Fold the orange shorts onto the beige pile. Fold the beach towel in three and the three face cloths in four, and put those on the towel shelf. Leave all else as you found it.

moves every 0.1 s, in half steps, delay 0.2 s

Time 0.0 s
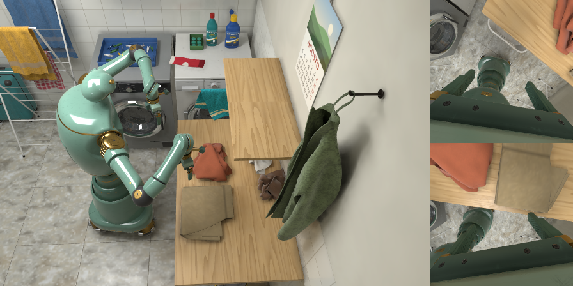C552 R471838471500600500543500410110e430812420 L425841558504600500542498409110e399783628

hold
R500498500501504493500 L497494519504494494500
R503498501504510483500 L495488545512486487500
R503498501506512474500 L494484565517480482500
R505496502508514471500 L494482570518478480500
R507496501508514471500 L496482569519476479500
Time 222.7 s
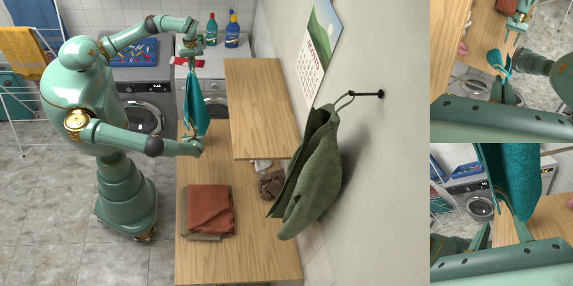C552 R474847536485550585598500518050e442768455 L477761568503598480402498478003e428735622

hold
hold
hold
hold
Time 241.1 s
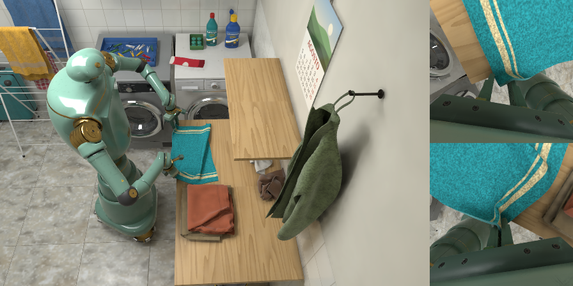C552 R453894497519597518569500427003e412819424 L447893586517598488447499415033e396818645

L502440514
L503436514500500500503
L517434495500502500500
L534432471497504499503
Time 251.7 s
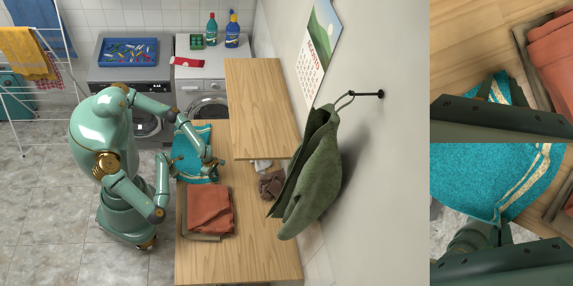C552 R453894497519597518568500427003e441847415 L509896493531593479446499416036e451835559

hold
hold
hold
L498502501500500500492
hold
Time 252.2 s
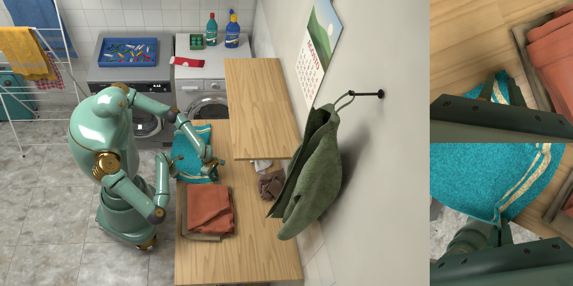C552 R453894497519597518568500427003e441847415 L509896493531593479446499416029e450835559

hold
hold
L500502500501500502492
hold
hold
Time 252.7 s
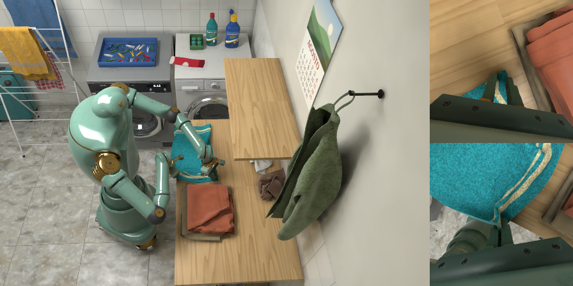C552 R453894497519597518568500427003e441847415 L509896493531593479446499416013e450835559

hold
L498502501500500500494
hold
L500502500500500500503
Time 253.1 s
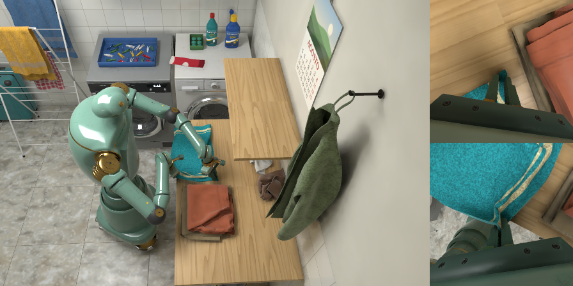C552 R453894497519597518568500427003e441847415 L509896493531593479446499416013e450835559

hold
L498502501500500500495
hold
hold
hold
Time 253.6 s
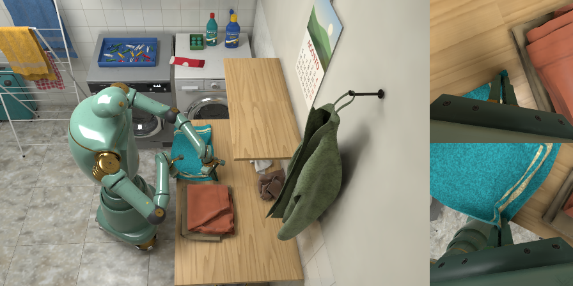C552 R453894497519597518568500427003e441847415 L509896493531593479446499416006e450835559

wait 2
R500488500 L496486506
R502478499 L494468511
R503474501 L491456515
R501474502498500501500 L488454513
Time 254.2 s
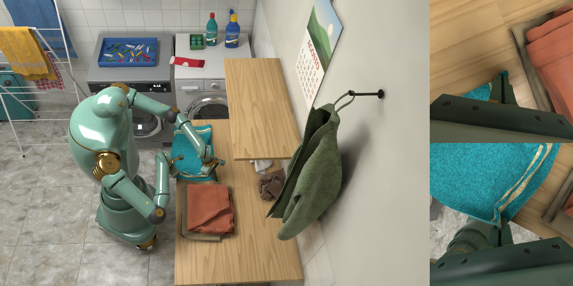C552 R453892497519596518568500427003e442845414 L509894493531593479446499416003e451834562

R500472500 L490452513
R500474500 L492458512
R500484500 L494474507
L497490503
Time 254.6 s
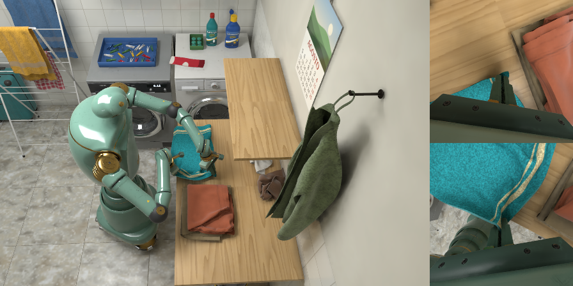C552 R453887497519597518569500427003e444842415 L507886496531593479446499416003e453831566

hold
R500500500
hold
hold
R503476503501500497500 L494476522497500499500
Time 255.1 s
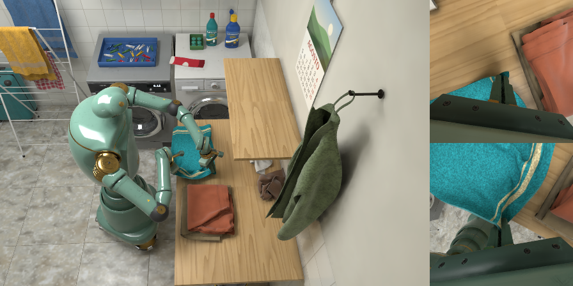C552 R454885497519597518569500427003e444841415 L506883497531593479446499416003e453830568

R509452505505498496500 L490454543497500497500e509476563
R511440506505498496500 L488442555496500495500
R510442504505498496500 L487442553498500496500
R512442502504498494500 L488442550499500498500
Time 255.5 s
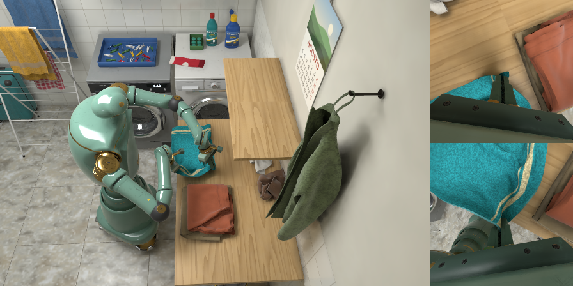C552 R455879498520596520569500428003e446838415 L505877502533592478446498416003e454828575

R512440504504498494500 L489440552499500498500
R511440506505500496500 L489440552498500496500
R510440509505500496500e510468504 L489442552498500496500
R512440508505498496500 L489446552497500497500
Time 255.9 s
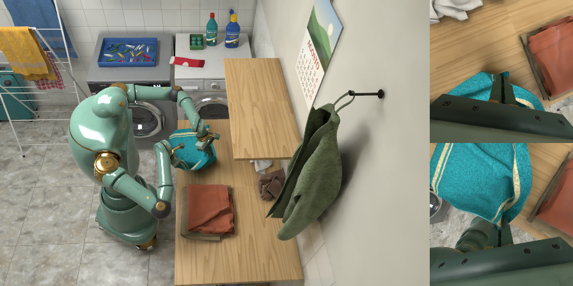C552 R458866499524594523570500429003e448829414 L502865513535591476446499416003e454822588

R511440506505498496500 L491442551497500497500
R510442504504498494500 L485442547498500494500
R509444501506498493500 L481442543498500494500
R507446497508498492500 L479444539496498495500
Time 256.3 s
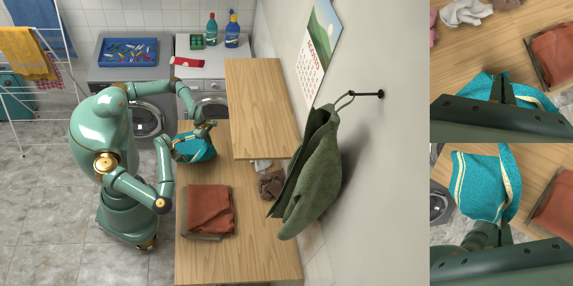C552 R460854500526593527571500430003e450822415 L500853524538589474446498416003e452816600

R509444496508498492500 L478446537496498495500
R508446499508498492500e497484493 L477446540495500493500
R509446501508498492500 L478444541497500493500
R509446501508500492500 L477444540498500494500
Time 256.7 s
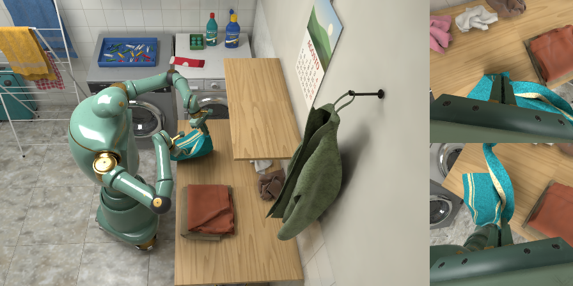C552 R462842500530590532573500431003e449815413 L496842532542586472446499416003e448810609

R511444500506500493500 L476444536496500495500
R510444498506498493500 L476444536495500493500
R510444498508496492500 L477444540495500493500
R507446497508498492500 L477444540496500495500
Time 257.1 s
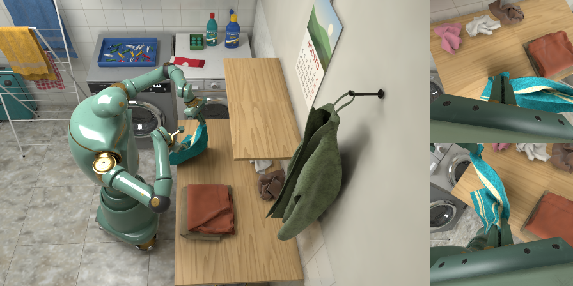C552 R465830500535586537573500432003e449811412 L491830540546583469446499416003e443805618

R507444497508498492500 L477444538498500494500
R508440499508500492500e500486500 L469440530496502491500
R511438500509500490500e500482504 L459436521494506490500
R511438500509500490500e498480501 L455436516492506492500
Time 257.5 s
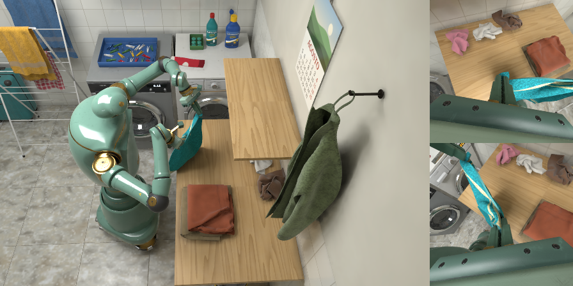C552 R467819500538582543575500434003e447806411 L486818548550580467446499416003e437801626

R511438500510500492500e497476503 L454438515492506492500
R511440500508500492500e500480504 L456440514494506492500
R510438503510500492500 L454438515494506490500
R509438501510500492500 L455438516494506490500
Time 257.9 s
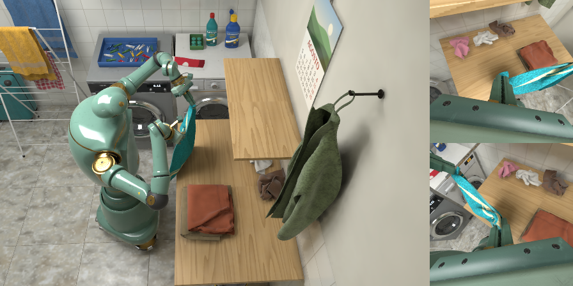C552 R470805500543577548575500434003e447802412 L477805551554574460442498418003e430796632

R504442500508500492500 L453440517494506492500
R478464498504500494500 L444466510496508495500
R446490496501498497500 L435494501499508498500
R429502495500496500500 L430506498500508500500
